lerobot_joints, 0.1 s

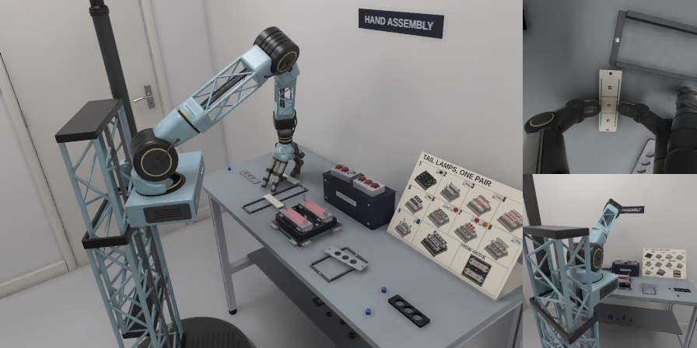R joints -17 57 39 107 -58 39 -124, 495 466 12, 0 1 -100, -80 -60 0, 25, tips 0 -27 158, 30 114 166, 0 22 161, -30 115 165. Torso joints 603. Base. Camera 405 -1268 936, -1 89 -46, 99 -4 -10
{"j1.pos": -17.2, "j2.pos": 57.4, "j3.pos": 39.3, "j4.pos": 106.5, "j5.pos": -58.2, "j6.pos": 38.6, "j7.pos": -124.4, "grip.pos": 16, "thumb_x.pos": 0.0, "thumb_y.pos": -26.6, "thumb_z.pos": 158.0, "index_x.pos": 30.3, "index_y.pos": 114.3, "index_z.pos": 165.7, "middle_x.pos": 0.0, "middle_y.pos": 21.6, "middle_z.pos": 160.6, "ring_x.pos": -30.3, "ring_y.pos": 114.6, "ring_z.pos": 165.1, "t1.pos": 603.2, "forward.pos": 0.0, "left.pos": 0.0, "turn_left.pos": 0.0}

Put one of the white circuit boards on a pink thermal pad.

{"j1.pos": -16.1, "j2.pos": 55.9, "j3.pos": 41.1, "j4.pos": 107.2, "j5.pos": -57.6, "j6.pos": 40.1, "j7.pos": -124.6, "grip.pos": 7, "thumb_x.pos": 0.0, "thumb_y.pos": -23.6, "thumb_z.pos": 156.9, "index_x.pos": 30.3, "index_y.pos": 110.4, "index_z.pos": 168.0, "middle_x.pos": 0.0, "middle_y.pos": 16.9, "middle_z.pos": 158.8, "ring_x.pos": -30.3, "ring_y.pos": 107.1, "ring_z.pos": 170.1, "t1.pos": 602.6, "forward.pos": 0.1, "left.pos": 0.0, "turn_left.pos": 0.0}
